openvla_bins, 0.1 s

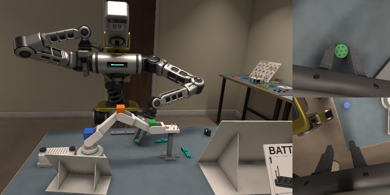R -316 -126 1034, -4 96 28, 8 28 -96, 35. L -44 215 999, -41 91 -7, -64 -24 73, 27. Base. Camera 513, 4 -96 -28

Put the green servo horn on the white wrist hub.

128 128 128 128 128 128 81 133 116 128 128 128 128 41 128 128 128
